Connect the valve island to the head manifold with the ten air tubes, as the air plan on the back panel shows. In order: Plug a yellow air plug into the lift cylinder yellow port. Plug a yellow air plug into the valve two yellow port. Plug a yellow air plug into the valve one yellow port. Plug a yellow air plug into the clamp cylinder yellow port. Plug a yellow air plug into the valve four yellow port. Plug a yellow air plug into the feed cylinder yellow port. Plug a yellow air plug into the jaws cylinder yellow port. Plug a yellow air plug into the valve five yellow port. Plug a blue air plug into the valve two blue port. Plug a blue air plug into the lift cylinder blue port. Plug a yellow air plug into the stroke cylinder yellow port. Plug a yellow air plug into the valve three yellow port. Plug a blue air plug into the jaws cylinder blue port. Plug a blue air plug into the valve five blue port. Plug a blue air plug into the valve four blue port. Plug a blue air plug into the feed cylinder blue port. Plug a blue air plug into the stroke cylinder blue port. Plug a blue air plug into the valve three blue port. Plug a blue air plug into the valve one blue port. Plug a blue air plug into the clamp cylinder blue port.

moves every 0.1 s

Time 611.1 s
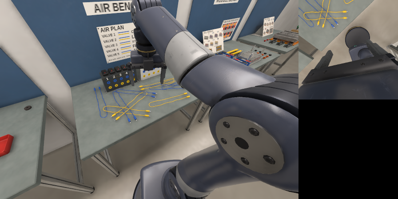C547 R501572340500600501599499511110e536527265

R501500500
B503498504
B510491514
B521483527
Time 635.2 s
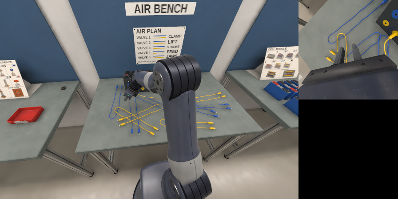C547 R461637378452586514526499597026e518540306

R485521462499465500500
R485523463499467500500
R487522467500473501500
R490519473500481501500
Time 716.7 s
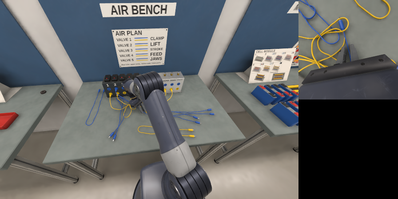C547 R492663373540587471439501420014e502566329

hold
hold
hold
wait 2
R501498501
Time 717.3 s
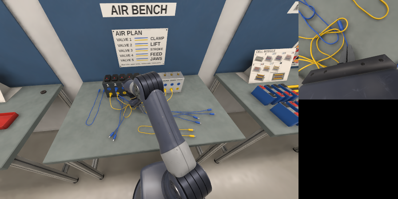C547 R491663372540587470439500420002e501566329

R497494501
R486493498
R478495496
R479501495
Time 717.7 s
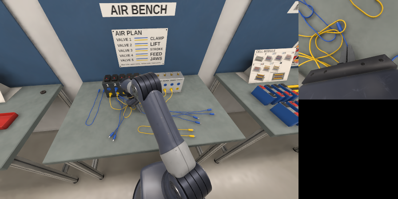C547 R486661372540587471440501420002e499567328

R485506496
R493506497
R498503499
hold
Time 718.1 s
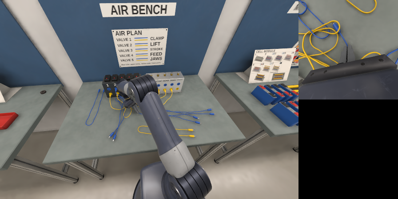C547 R482663371541587471439501420002e496569328

hold
R501499499500500500500
hold
hold
hold
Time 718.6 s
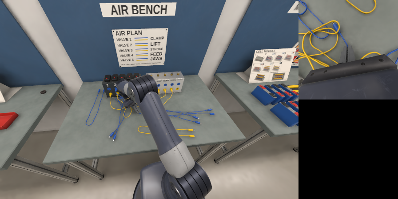C547 R482663371541586470439501420002e496569328

R501499500500500500524
hold
hold
hold
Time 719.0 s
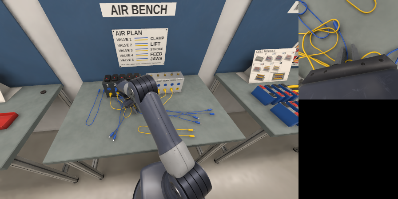C547 R482663371541586470439501420021e496569328

hold
R501495499500500501500
R501488498
R510479492500499501500
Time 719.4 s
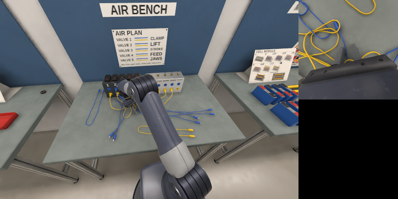C547 R482661371540587470439501420026e497568327

R522474483500498501500
R528478479501498501500
R527487480500498500500
R522494485
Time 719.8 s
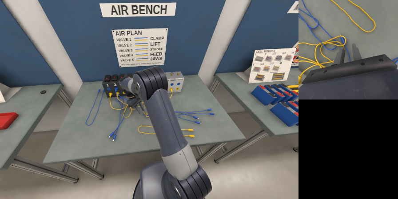C547 R492653363540587472442501419026e504555320

R517497489500499500500
R510499493
R505499496
R502499498
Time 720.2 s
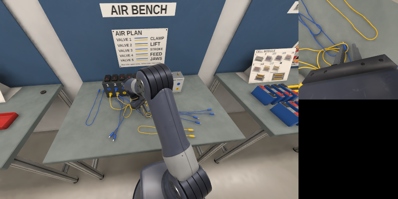C547 R496652360540587472443501418026e506552318

hold
hold
R497502504500500500489
R492505509
R487510514500501500500
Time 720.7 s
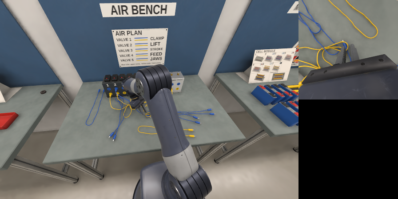C547 R495653362541587472443501418015e505554319

R485514516
R489517513
R493519508
R497515504
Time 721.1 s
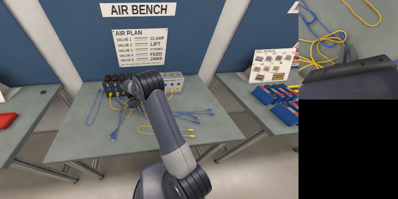C547 R489661368540587472442501419015e501562325

R500510501500500500500
R501505499
R501502499
R501502499500500500485
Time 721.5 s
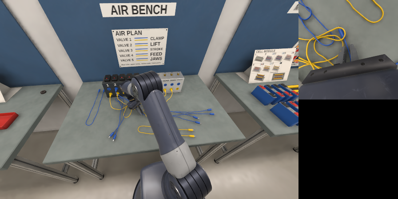C547 R489663368541587472442501419015e500564326

hold
hold
hold
hold
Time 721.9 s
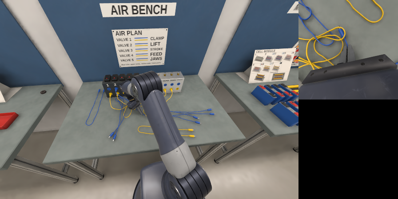C547 R489663368541587471442501419002e500564326

hold
R498498499
R493494499
R481493500
R472495502
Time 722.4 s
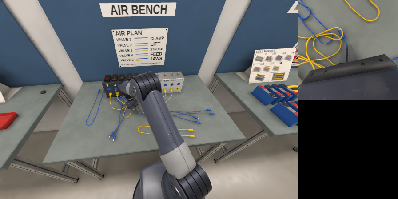C547 R485662368541587472442501419002e498565326

R474502502
R481506501
R490506500
R498503500
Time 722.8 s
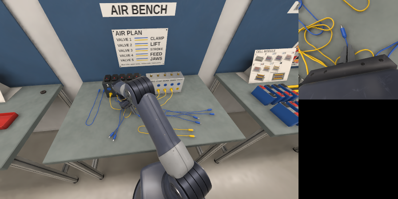C547 R476663369541587471442501419002e493570327

R500502499
hold
hold
R501499500500500500500
hold
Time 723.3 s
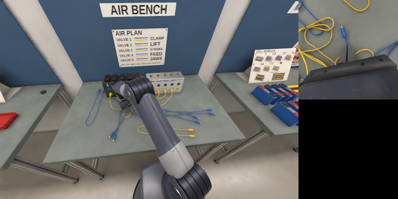C547 R476663369541586471442501419002e493570327

hold
hold
R501499499500500500524
hold
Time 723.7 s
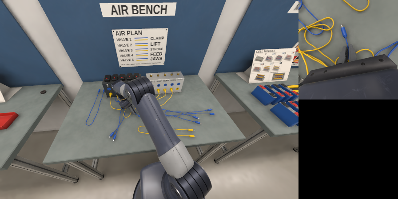C547 R476663369541586471442501419012e493570327

hold
hold
hold
R501496499501500501500
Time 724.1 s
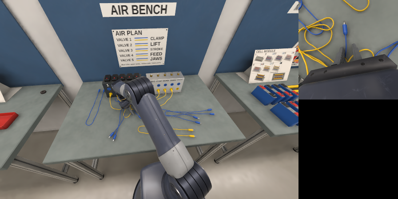C547 R476663369541586471442501419026e493570327

R501491499
R507482496500497500500
R514474492500493500500
R518476490501492501500
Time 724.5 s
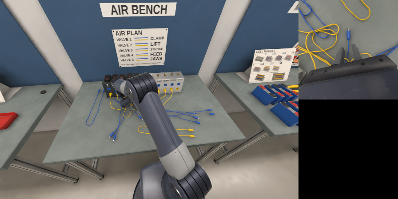C547 R478656368542587474446501416026e495564323

R520485489501492501500
R518493491500494500500
R514496493
R509498495500499500500
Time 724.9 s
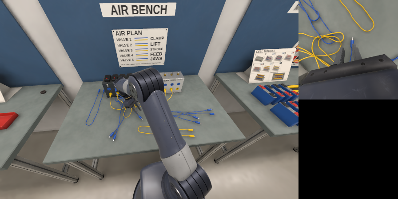C547 R486652364544587478453501412026e500557319

hold
R502499499
hold
R501500499
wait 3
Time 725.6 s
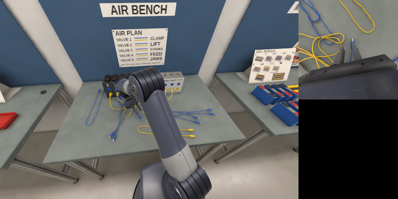C547 R486652364544587478454501411026e500556318

R502504494500508499500
R502511489499517499500
R502518489499521499500
R502521492499521499500
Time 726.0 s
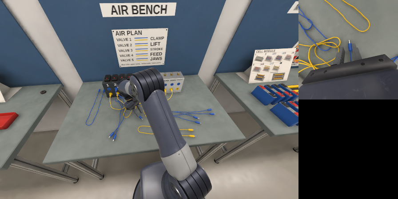C547 R487656361541587471440501420026e500558321

R502518495499513500500
R501513498
R501507499
R501503499501500500474
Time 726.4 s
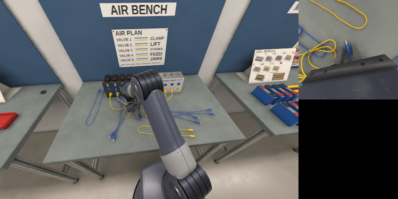C547 R487663359536586464428501431026e500561324

hold
R502500500
hold
hold
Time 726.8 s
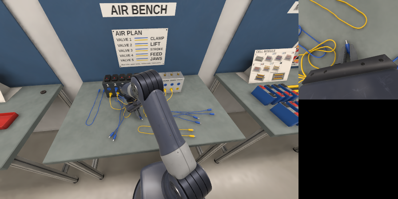C547 R487663359536586464428501431013e500561324

hold
R501493500500499500500
R502485501500496500500
R505476508500486500500
R509471515500475500500
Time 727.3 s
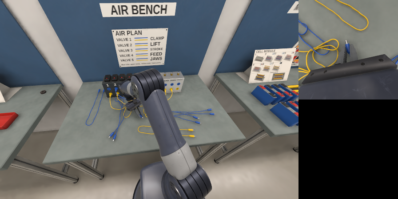C547 R488658361539586468435501424012e501559322

R512473522500467500500
R514479525500463500500
R515483527500461500500
R514486525500461500500
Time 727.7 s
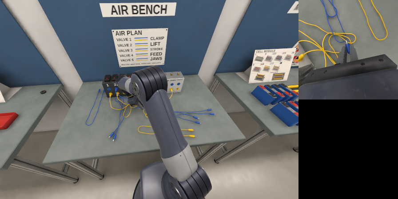C547 R493648372550586492483501401012e502553317

R513488524501462500500
R513489524501462500500
R514490523500462500500
R514490523500461500500
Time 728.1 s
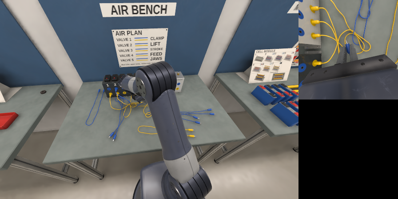C547 R498644382547586521540500408012e508547311

R513490524500461501500
R513490525500461501500
R512492525500462500500
R512493525500464500500
